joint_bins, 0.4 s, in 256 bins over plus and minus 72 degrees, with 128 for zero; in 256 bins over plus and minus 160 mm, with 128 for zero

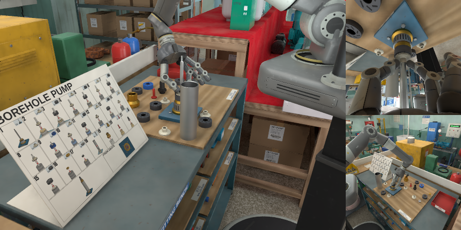R joints -38 56 -40 93 10 100 61, 487 143 137, -56 13 -82, -33 -94 7, 15, tips 0 -20 176, 30 107 169, 0 18 178, -30 107 170. Torso joints 880. Base. Camera -238 860 546, 65 -60 -47, -68 -73 0

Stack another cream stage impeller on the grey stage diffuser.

129 128 128 126 127 129 128 39 128 122 129 128 128 129 128 135 129 128 128 128 128 128 128 128
